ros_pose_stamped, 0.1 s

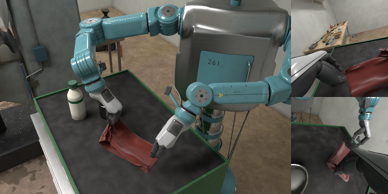R 427 -372 66, -7 -16 -98, 37 91 -17, 0, tips 15 43 126, 17 57 127, 6 45 63. L 521 -191 63, -8 -33 -94, -97 24 0, 8, tips 15 -30 124, 15 -64 125, 7 -43 74. Camera 1059 -100 687, -78 -18 -61, -23 97 0
right_pose: {position: {x: 0.4269, y: -0.3724, z: 0.0658}, orientation: {x: -0.190, y: -0.978, z: 0.086, w: 0.017}}
right_gripper: {position: 0.0000}
right_thumb: {thumb_x: 0.0153, thumb_y: 0.0426, thumb_z: 0.1257}
right_index: {index_x: 0.0166, index_y: 0.0568, index_z: 0.1269}
right_middle: {middle_x: 0.0061, middle_y: 0.0451, middle_z: 0.0634}
left_pose: {position: {x: 0.5212, y: -0.1906, z: 0.0626}, orientation: {x: 0.605, y: -0.777, z: 0.108, w: 0.136}}
left_gripper: {position: 0.0080}
left_thumb: {thumb_x: 0.0150, thumb_y: -0.0304, thumb_z: 0.1241}
left_index: {index_x: 0.0152, index_y: -0.0636, index_z: 0.1249}
left_middle: {middle_x: 0.0067, middle_y: -0.0430, middle_z: 0.0741}

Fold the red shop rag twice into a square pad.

right_gripper: {position: 0.0004}
right_thumb: {thumb_x: 0.0160, thumb_y: 0.0604, thumb_z: 0.1202}
right_index: {index_x: 0.0190, index_y: 0.0391, index_z: 0.1205}
right_middle: {middle_x: 0.0061, middle_y: 0.0449, middle_z: 0.0637}
left_pose: {position: {x: 0.5269, y: -0.2140, z: 0.0405}, orientation: {x: 0.605, y: -0.777, z: 0.111, w: 0.134}}
left_gripper: {position: 0.0081}
left_thumb: {thumb_x: 0.0149, thumb_y: -0.0296, thumb_z: 0.1243}
left_index: {index_x: 0.0149, index_y: -0.0643, index_z: 0.1253}
left_middle: {middle_x: 0.0066, middle_y: -0.0430, middle_z: 0.0741}
